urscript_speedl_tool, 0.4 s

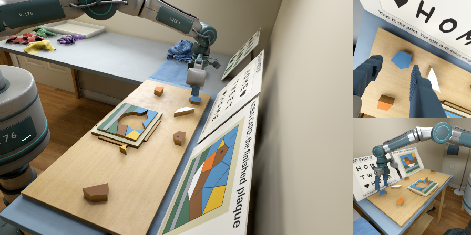R 124 471 861, 0 100 0, -18 0 -98, 66. Camera 554, 5 58 81, 100 -9 0

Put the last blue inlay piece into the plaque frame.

speedl(in_tool([0.006, -0.005, 0.050, 0.01, 0.00, -0.07]), a=5)
rq_move(68)
